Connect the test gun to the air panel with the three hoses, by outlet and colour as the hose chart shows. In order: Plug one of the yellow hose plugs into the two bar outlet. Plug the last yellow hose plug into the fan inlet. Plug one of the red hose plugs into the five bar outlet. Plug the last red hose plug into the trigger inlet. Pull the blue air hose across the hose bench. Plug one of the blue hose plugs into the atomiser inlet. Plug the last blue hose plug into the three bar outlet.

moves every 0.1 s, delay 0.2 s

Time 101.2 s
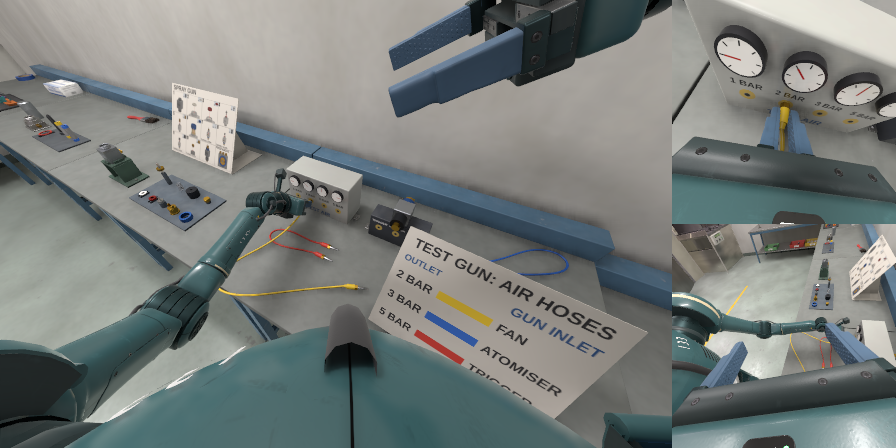C547 R513511311412544516517498598110e619530280 L474627399543559568587492451013e430595289 E503547

L499498499500500499516
hold
hold
hold
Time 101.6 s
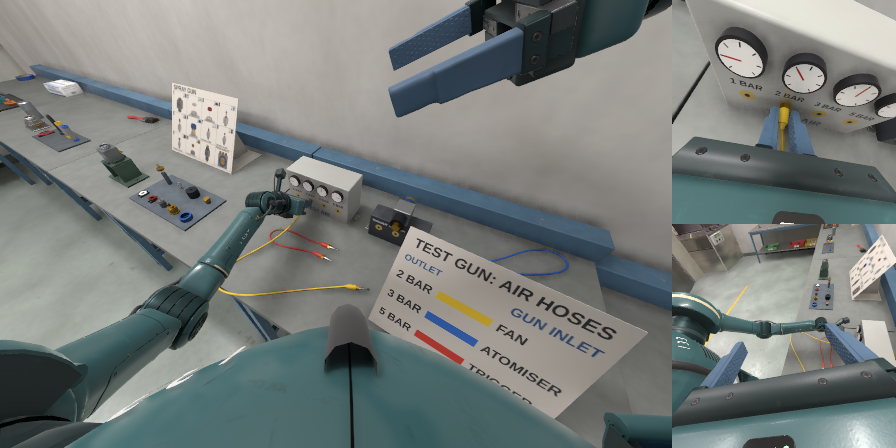C547 R513511311412544517517498598110e619530280 L474626399544558568587492451020e430595289 E503547

hold
hold
hold
hold
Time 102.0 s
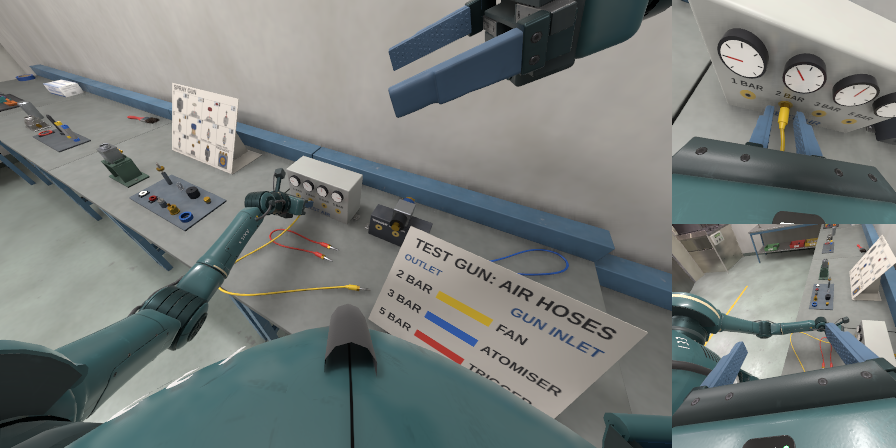C547 R513511311412544517517498598110e619530280 L474626399544558568587492451029e430595289 E503547

hold
hold
hold
hold
